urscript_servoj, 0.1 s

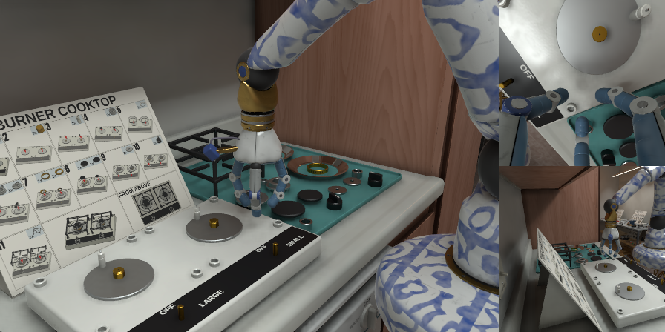R joints -52 26 -45 112 24 51 51, 458 110 92, 0 1 -100, 55 -83 -1, 39, tips 0 -28 147, 24 14 146, -24 14 146. Torso joints 582. Base. Camera -45 715 472, 61 -71 -36, -76 -65 -2
servoj([-0.9001, 0.4485, -0.7771, 1.9614, 0.4135, 0.8923, 0.8897])
rq_move(185)
set_thumb([0.000, -0.028, 0.147])
set_index([0.024, 0.014, 0.146])
set_middle([-0.024, 0.014, 0.146])
set_torso([0.582])
set_base([0.000, 0.000, 0.0000])

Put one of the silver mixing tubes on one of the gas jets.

servoj([-0.8464, 0.3738, -0.8089, 2.0646, 0.3560, 0.8466, 0.7868])
rq_move(184)
set_thumb([0.000, -0.027, 0.147])
set_base([0.000, 0.000, -0.0003])
